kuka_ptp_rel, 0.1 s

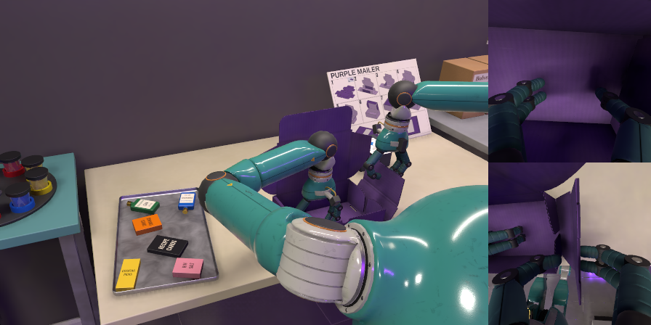R joints 118 66 -81 101 104 -83 144, 517 -149 123, -1 8 -100, 11 -99 -8, 22, tips 0 -20 129, 12 19 130, -12 20 130. L joints 96 40 -62 95 -102 95 170, 506 42 18, 1 -1 -100, -13 99 -1, 76, tips 0 48 145, 12 -45 146, -12 -44 146. Torso joints 381. Base. Camera -347 453 713, 85 -21 -48, -25 -97 -1

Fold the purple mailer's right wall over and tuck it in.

R: PTP_REL {A1 -0.68, A2 1.86, A3 -0.20, A4 -0.25, A5 1.74, A6 1.66, A7 -2.61}
R: GRIP(29.5)
R: SET_thumb({thumb_x 0.0, thumb_y -1.8, thumb_z -0.1})
R: SET_index({index_x 0.0, index_y 1.5, index_z -0.4})
R: SET_middle({middle_x 0.0, middle_y 1.4, middle_z 0.1})
L: PTP_REL {A1 -0.05, A2 0.00, A3 -0.02, A4 0.00, A5 -0.02, A6 -0.04, A7 -0.01}
L: GRIP(74.0)
